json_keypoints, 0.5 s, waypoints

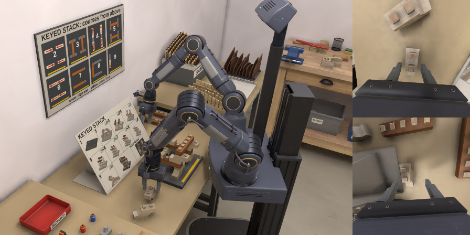R 504 -297 84, 11 22 -97, -42 -88 -24, 75. L 435 165 42, 0 0 -100, 96 -28 0, 52. Base. Camera 370 1317 1105, -2 -86 -52, -100 -2 6
{"right": {"points": [491.7, -323.3, 200.0, 524.1, -255.5, 95.1, 484.7, -338.7, 72.1]}, "left": {"points": [434.6, 165.0, 162.0, 469.2, 154.7, 42.0, 400.2, 174.8, 41.9]}, "base": [0.0, 0.0, 0.000]}

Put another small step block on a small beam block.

{"right": {"points": [491.8, -323.4, 200.0, 524.1, -255.6, 95.1, 484.7, -338.7, 72.1]}, "left": {"points": [433.8, 165.2, 146.5, 468.5, 154.8, 26.6, 399.4, 174.9, 26.5]}, "base": [0.0, -0.1, 0.001]}
